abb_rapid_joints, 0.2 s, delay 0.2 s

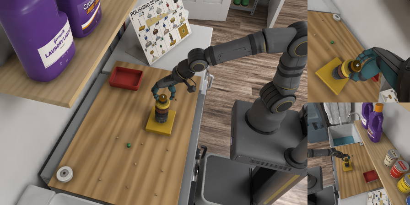R joints -25 1 -14 113 -5 30 9, 489 92 184, -2 0 -100, 99 11 -2, 43, tips 13 11 105, 20 67 105, 5 67 106. Torso joints 539. Base. Camera 400 723 902, 13 -63 -76, -97 -23 3
MoveAbsJ [-25.1,1.2,-13.9,113.2,-5.0,30.1,8.8], vmax, fine, tool0;
g_MoveTo 42.8;
Set_thumb [12.6,11.4,104.6];
Set_index [19.9,66.7,105.2];
Set_middle [5.0,67.0,105.7];
Set_torso [539.3];
Set_base [0.0,0.0,0.0];

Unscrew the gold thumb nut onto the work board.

MoveAbsJ [-34.8,11.1,-11.5,101.4,-38.0,58.9,86.1], vmax, fine, tool0;
Set_thumb [12.7,11.2,104.6];
Set_index [19.9,66.7,105.1];
Set_middle [5.0,66.5,105.7];
